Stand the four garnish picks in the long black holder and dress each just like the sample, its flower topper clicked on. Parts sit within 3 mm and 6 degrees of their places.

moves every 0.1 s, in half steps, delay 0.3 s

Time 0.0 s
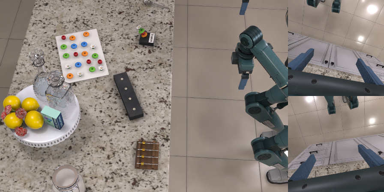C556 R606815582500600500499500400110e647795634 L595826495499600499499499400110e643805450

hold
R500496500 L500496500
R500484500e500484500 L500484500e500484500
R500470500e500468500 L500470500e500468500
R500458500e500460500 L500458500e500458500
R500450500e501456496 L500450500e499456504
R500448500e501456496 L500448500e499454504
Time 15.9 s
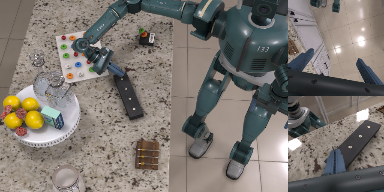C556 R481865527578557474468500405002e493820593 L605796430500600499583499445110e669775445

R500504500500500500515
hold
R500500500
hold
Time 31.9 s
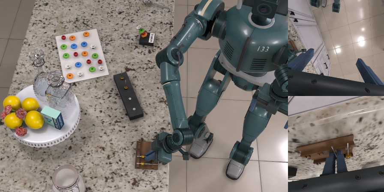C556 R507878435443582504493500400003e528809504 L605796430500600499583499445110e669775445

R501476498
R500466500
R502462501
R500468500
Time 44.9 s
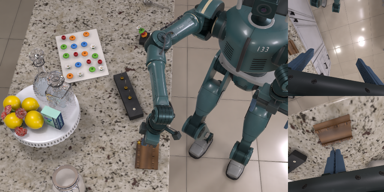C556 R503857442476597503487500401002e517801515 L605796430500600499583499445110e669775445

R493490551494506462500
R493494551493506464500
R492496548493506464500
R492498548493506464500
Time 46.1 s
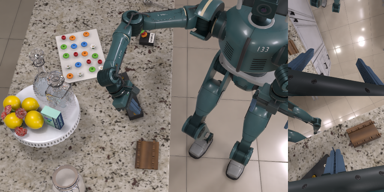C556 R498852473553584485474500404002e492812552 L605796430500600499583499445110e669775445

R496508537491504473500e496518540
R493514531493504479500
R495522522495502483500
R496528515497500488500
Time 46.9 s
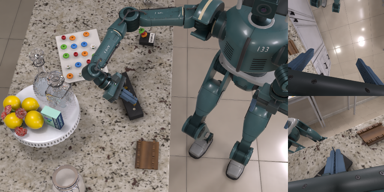C556 R495858488578557474469500405002e489822568 L605796430500600499583499445110e669775445

R500502500
hold
hold
hold
R499500502
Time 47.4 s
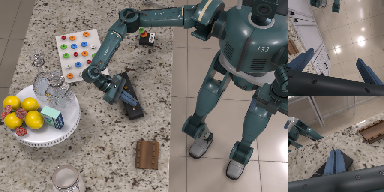C556 R495861488578557474468500405002e489824568 L605796430500600499583499445110e669775445

R499502502
R499506502
R499510502
R499510502
R500510500
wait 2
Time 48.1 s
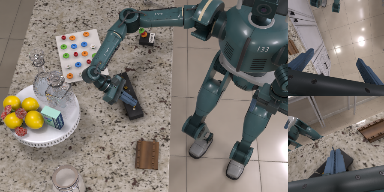C556 R495862488578557474468500405002e489824568 L605796430500600499583499445110e669775445

hold
R500508500
R500516500
R499518502
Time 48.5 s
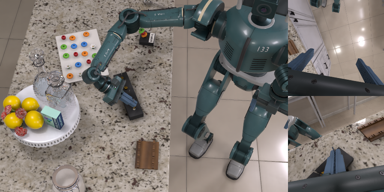C556 R495864488578557474468500405002e489825568 L605796430500600499583499445110e669775445

R499514502
R500508503
R502504501502500501514
hold
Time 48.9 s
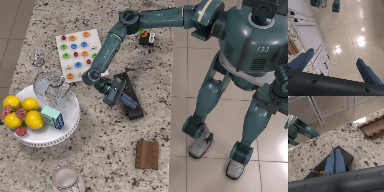C556 R495867488578557474468500405002e489826568 L605796430500600499583499445110e669775445

hold
hold
hold
hold
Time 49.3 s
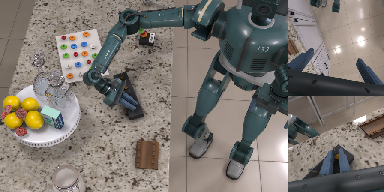C556 R495868488578557474468500405016e489826568 L605796430500600499583499445110e669775445

R490476500
R478448498
R467428499500506500500
R460424502502512501500
R455446502500522503500
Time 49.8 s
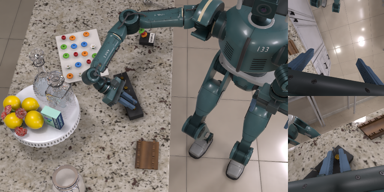C556 R493864488578557474468500405016e489825568 L605796430500600499583499445110e669775445

R453474501502532504525e502480530
R453492504503538505500
R455496505503538505500
R457500506503536505500
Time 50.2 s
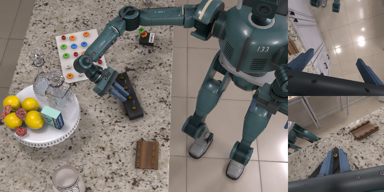C556 R484851489573559465457500410016e489821568 L605796430500600499583499445110e669775445

R457500509503536505500
R457500509505538504500
R458502510505538504500
R461504510505536504500
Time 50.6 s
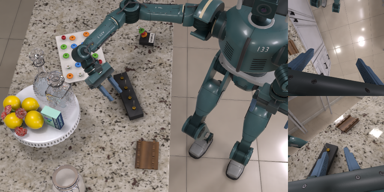C556 R474850490558563448434500425041e490819577 L605796430500600499583499445110e669775445

R462504513505538504500
R462502516505538504500
R463500517506536502500
R465502518506536502500
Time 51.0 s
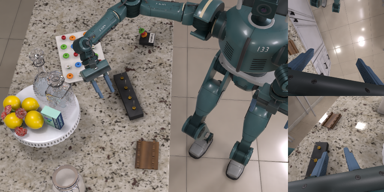C556 R466851492540566437415501447041e491819585 L605796430500600499583499445110e669775445

R465504518506538502500
R467502519506538502500
R467500522507536501500
R467502525507536501500
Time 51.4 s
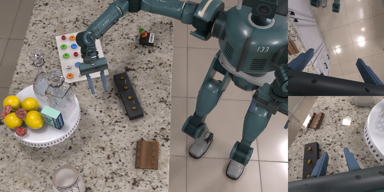C556 R458851496520569431404501473041e493819593 L605796430500600499583499445110e669775445

R469504526506536499500
R469504526506538499500
R469504529506538499500
R471506530506538499500
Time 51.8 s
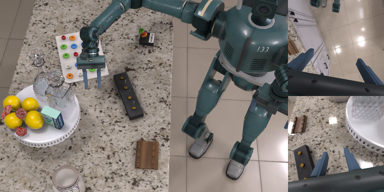C556 R450852501501573432400501500041e495819599 L605796430500600499583499445110e669775445

R470508535507538498500
R470510535507536498500
R471512536507536498500
R472514534507538498500
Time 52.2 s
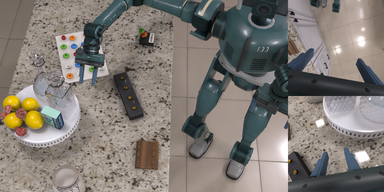C556 R444853508483576437404501528041e497820603 L605796430500600499583499445110e669775445

R472514534507538498500
R472516534505538497500
R471516536505536497500
R468518536507536495500
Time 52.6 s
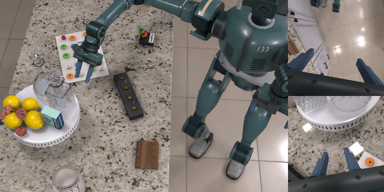C556 R438855516468579448415501553041e498820606 L605796430500600499583499445110e669775445

R468520536507538495500
R471522533504538495500
R471524536504538495500
R471524536504536495500
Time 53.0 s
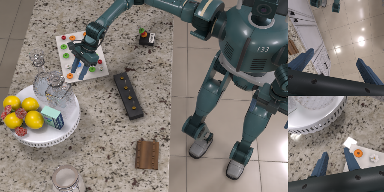C556 R431859524458582462433501574041e498820606 L605796430500600499583499445110e669775445

R470524535504536495500
R472522532502534494500
R475520528502528494500e495494483
R484514520503520497500e496494486
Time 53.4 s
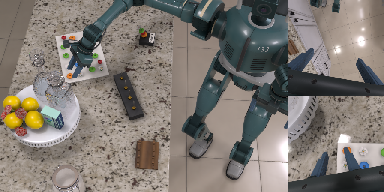C556 R425864532452585476456501590041e497820604 L605796430500600499583499445110e669775445

R490508512501514498500e499496492
R495504506e499500494
Re500500500
hold
